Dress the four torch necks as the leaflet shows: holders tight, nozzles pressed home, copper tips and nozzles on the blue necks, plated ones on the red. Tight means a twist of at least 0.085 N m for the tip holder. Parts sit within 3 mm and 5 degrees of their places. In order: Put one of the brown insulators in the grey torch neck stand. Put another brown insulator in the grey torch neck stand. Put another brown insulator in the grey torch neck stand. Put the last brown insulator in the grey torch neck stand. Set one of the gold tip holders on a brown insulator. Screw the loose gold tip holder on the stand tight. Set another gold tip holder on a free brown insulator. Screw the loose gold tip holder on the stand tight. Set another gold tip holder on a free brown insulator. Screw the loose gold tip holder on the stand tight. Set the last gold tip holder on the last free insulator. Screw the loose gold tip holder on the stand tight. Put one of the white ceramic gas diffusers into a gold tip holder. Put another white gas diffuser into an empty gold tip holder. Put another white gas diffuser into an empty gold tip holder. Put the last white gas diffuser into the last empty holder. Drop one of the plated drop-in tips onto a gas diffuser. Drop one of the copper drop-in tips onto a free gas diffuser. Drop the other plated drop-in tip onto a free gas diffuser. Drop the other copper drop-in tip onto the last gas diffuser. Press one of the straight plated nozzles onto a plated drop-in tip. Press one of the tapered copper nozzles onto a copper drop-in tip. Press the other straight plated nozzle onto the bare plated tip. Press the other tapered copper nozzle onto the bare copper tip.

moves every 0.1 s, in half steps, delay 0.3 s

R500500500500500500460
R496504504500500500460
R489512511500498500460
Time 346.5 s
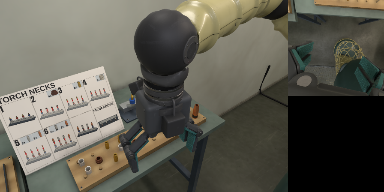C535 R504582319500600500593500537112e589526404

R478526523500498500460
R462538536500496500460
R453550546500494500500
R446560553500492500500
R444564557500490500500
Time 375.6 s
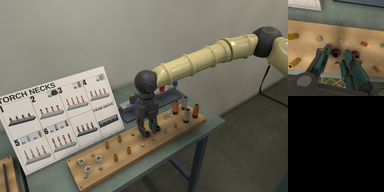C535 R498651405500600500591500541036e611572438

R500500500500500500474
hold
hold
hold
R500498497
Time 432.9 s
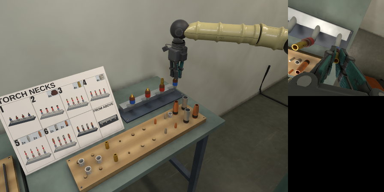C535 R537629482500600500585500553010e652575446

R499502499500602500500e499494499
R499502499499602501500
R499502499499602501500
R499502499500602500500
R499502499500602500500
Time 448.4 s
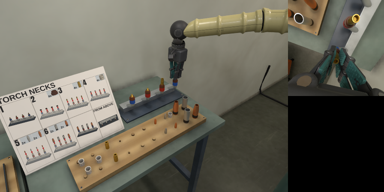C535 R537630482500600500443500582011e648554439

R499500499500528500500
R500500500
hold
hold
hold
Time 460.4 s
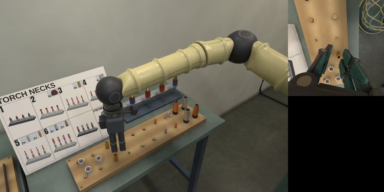C535 R470641376500600500523500403030e582569422

hold
hold
hold
R500512500e496514501
R500524500
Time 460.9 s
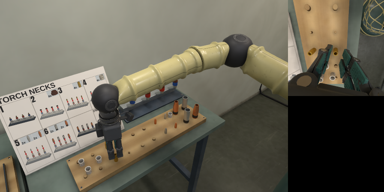C535 R468644372500600500530500405030e578572420

R500534500
R500534500
R501528499
R500520500
R500512500
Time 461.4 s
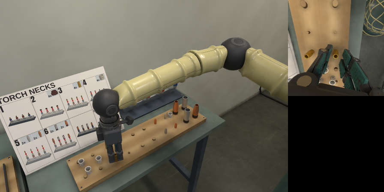C535 R468650372500600500530500404030e577575421

R500504500500500500470
hold
hold
hold
R501498499
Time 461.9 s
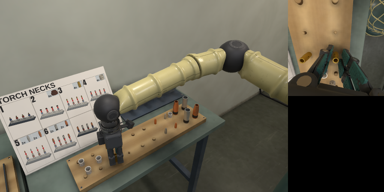C535 R468654373500600500530500404016e577578421

R501486499
R501472501500498500500
R506458514500488500500
R513452532500474500500
R522448558500456500500
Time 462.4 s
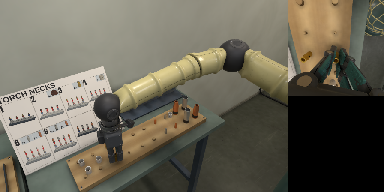C535 R468652373500600500530500405010e577577421

R529450576500442500500
R534456589501430499500
R535462593501424499500
R535466593501420499500
R537468594500416500500
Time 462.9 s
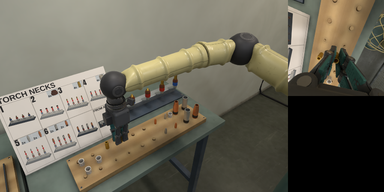C535 R474639386499600500563500422010e585573426

R535470593500414500500
R537474591501414499500e547514523
R535476590501414499500
R535478590501416499500
R535480590501418499500
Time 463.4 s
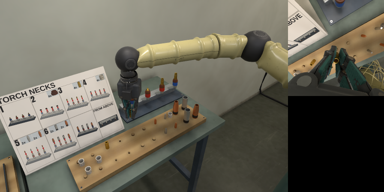C535 R483630412499600499599501488010e600574434

R537480594501418501500
R535482596501424501500
R537486594501432499500
R531492580501446499500
R523498565501460501500
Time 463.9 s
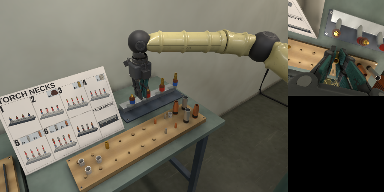C535 R493625437499600500579501561010e612576439

R518504542503474500500
R510508524501484499500
R503508508
R500504503500498500500
hold
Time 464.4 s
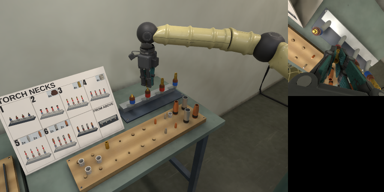C535 R500624455500600500549500587010e619578441

hold
R499504499
R497508500
R499510501
R500508500
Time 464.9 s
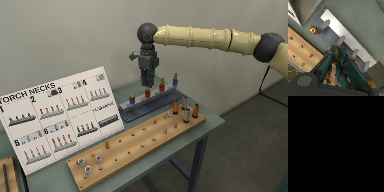C535 R500625456500600500547500588010e619579442

R500508500
R500508500
R500510500
R499508499
R499506499
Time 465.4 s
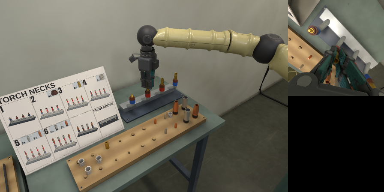C535 R500627456500600500547500588010e619580442

hold
hold
R500502497500542500500e503448491
R501502499500586500500e501426487
R501502499500602500500
R500502500500604500500
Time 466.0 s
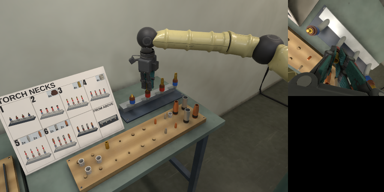C535 R500629456500600500547500588010e619581442

R501502499499604499500
R501502499499604499500
R501502499500602500500
R501502499500604500500
R501502499499604499500
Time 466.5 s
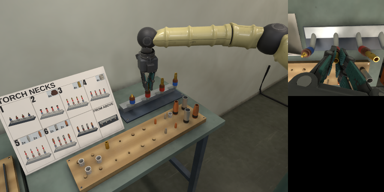C535 R500629456500600500598500519010e619569440

R501502499499604499500
R501502499499602499500
R501504499499602499500
R501504499500602500500
R501504499500604500500
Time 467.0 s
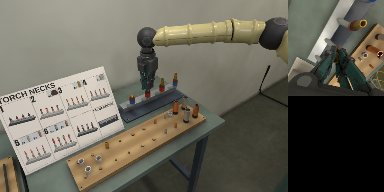C535 R500629456500600500572500430010e619563438

R501504499499606499500
R501504499500606500500
R501504499500608500500
R501504499499608499500
R501504499500608500500
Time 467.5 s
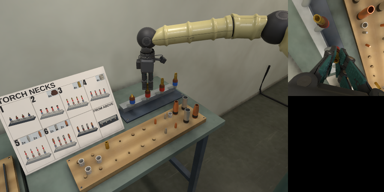C535 R500629456500600500483500401010e617556435

R501504499500608500500
R501504499500606500500
R501504499500606500500
R501504499500608500500
R501504499500608500500
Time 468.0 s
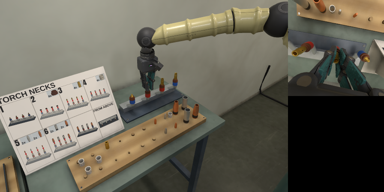C535 R500629456500600500408500462010e615548431

R501504499500608500500
R501504499500610500500
R503504500500608500500
R503504500499590499500
R503504500499564499513
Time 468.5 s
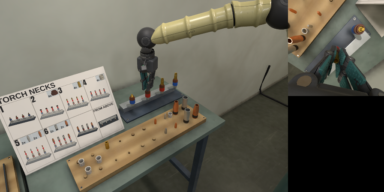C535 R500629456500600500418500557010e612540426

R503504500500534500500
hold
hold
R499500499500488500500
R499500499500448500500
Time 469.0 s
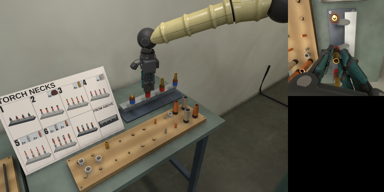C535 R500629456500600500475500597023e609533421

R500500500500408500500
R500500500500392500500
R500500500500390500500
R499500499500390500500
R500500500500392500500
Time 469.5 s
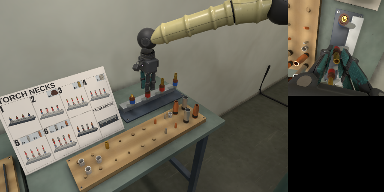C535 R500629456500600500442500582023e611537424

R500500500500392500500
R499500499500392500500
R500500500500392500500
R500500500500392500500
R500500500500392500500
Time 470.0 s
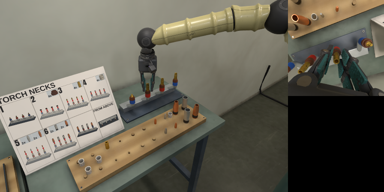C535 R500629456500600500400500493023e615547430

R499500499500394500500
R499500499500396500500
R500500500500396500500
R500500500500396500500
R499500499500396500500
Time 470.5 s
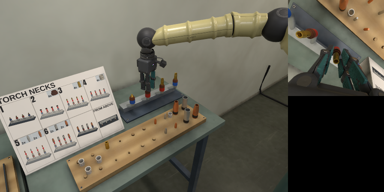C535 R500629456500600500453500412023e617555435

R500500497500396500500
R500500500500398500500
R500500500500396500500
R500500500500396500500
R500500497500396500500
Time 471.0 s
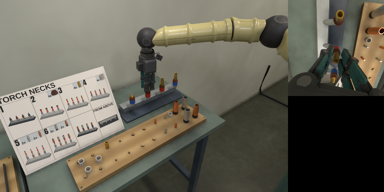C535 R500629456500600500547500412023e618562437

R500500500500396500500
R500498500500398500500
R500500500500398500500
R500500500500406500500
R500500500500422500500
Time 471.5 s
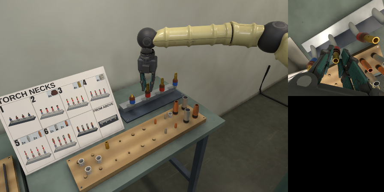C535 R500629456500600500599500490023e619568439

R500500500500446500477
R499500499500474500500
hold
hold
R500500500501520499500
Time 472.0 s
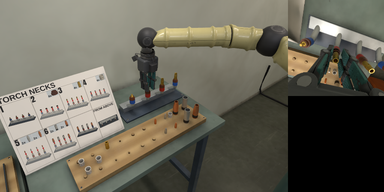C535 R500629456500600500578500562020e619571440

R500500500500562500500
R500500500500592500500
R500500500500602500500
R500500500500604500500
R500500500500604500500
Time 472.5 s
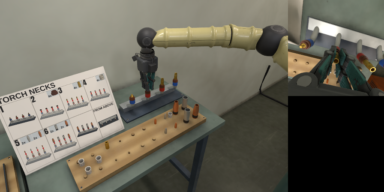C535 R500629456500600500588500548011e619571440

R501500499500604500500
R501500499500604500500
R501500499500604500500
R501500499500602500500
R501500499500602500500
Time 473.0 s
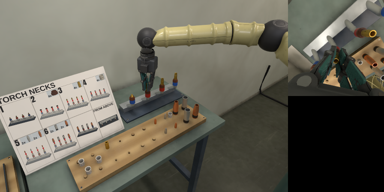C535 R500629456500600500589500454011e619565439

R501500499500604500500
R501500499499604499500
R501502499499604499500
R501502499500604500500
R501502499500604500500
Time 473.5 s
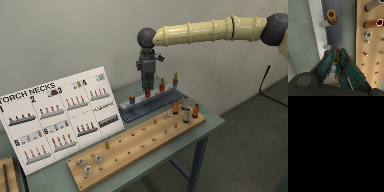C535 R500629456500600500512500401011e618559436

R501502499499604499500
R501502499499606499500
R501502499499608499500
R501502499499608499500
R501502499499608499500
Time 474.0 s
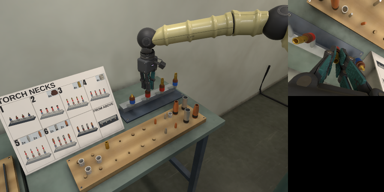C535 R500629456500600500425500434011e616551433

R501502499499608499500
R501502499499608499500
R501502499499610499500
R501502499500610497500
R501502499500598497500
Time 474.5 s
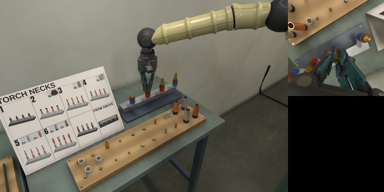C535 R500629456499600500404499529011e614543428

R501502499499578499500
R503502500500550500512
R503502500501522499500
hold
hold
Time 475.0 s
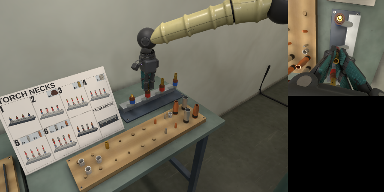C535 R500629456499600500466500594011e609534422

hold
hold
R499500499500454500500
R499500499500408500500
R500502500499390499500
R501500501500390500500
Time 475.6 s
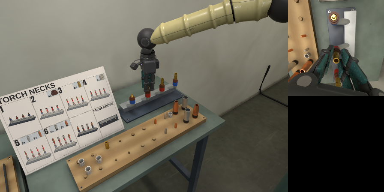C535 R500630456500600501475499597023e608533420

R499500499499390501500
R500498500500390500500
R500500500500390500500
R499502499500392500500
R500500500500394500500
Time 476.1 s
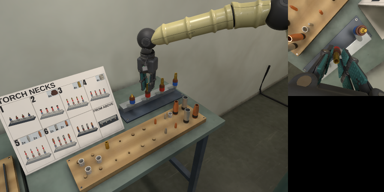C535 R500629456500600500406500535023e613543428

R500500500500396500500
R501500499500396500500
R499500499500394500500
R500500500500394500500
R500500500500394500500
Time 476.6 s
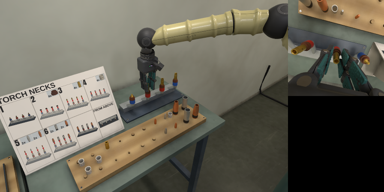C535 R500629456500600500420500440023e616552433

R500500500500394500500
R499500499500394500500
R499500499500396500500
R499500499500396500500
R500500500500394500500
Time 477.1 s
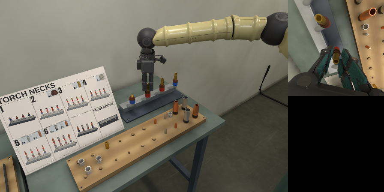C535 R500630456500600500507500400023e618559437

R500498500500394500500
R500500500500394500500
R500500500500396500500
R500500500500394500500
R500500497500396500500
